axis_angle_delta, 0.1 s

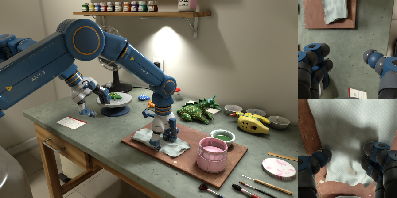R 572 -325 36, 3 -1 -100, 100 0 3, 46, tips 0 -35 116, 15 33 117, -15 34 118. L 460 -105 155, 42 -34 -84, -90 -8 -42, 48, tips 0 36 116, 15 -35 117, -15 -35 118. Camera -23 -741 491, 72 59 -37, 63 -78 -1

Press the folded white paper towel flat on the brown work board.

right position: 0.1 0.1 1.1; rotation: 0.13 -0.99 0.02 0.2; gripper: 4.6; thumb: 0.0 0.0 0.0; index: 0.0 0.0 0.0; middle: 0.0 0.0 -0.1
left position: -0.1 0.2 0.0; rotation: 0.95 0.23 -0.22 0.2; gripper: 4.8; thumb: 0.0 -0.1 0.0; index: 0.0 0.0 0.0; middle: 0.0 0.0 0.0
